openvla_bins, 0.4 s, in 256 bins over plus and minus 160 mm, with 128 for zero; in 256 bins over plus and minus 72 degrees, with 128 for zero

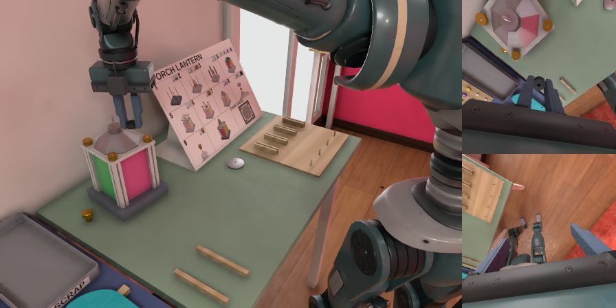R 580 -341 867, 0 83 56, 99 -8 12, 110. L -205 -67 734, 1 83 55, 100 2 -4, 20. Base. Camera 614, 0 -83 -55

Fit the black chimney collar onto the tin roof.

128 128 128 128 128 128 255 106 106 147 129 123 125 32 128 128 128
